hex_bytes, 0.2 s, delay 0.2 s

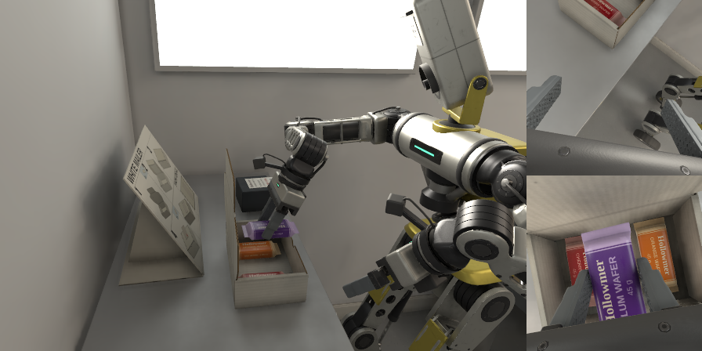R 18 427 701, -43 90 -8, -18 0 98, 49. L 202 384 481, -38 77 52, 81 0 59, 110. Base. Camera 551, 1 39 92, 100 -3 0

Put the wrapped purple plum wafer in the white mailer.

8158009278008008009B1800800800800800800000800800800
